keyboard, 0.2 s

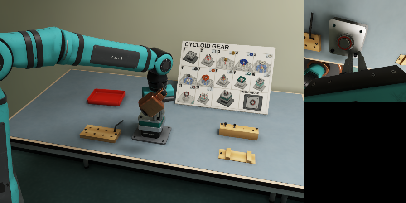R 17 637 1013, 0 100 0, 98 0 18, 14. Camera 749, 0 49 87, 100 1 0

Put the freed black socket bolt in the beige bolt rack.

> r1 s1 e22
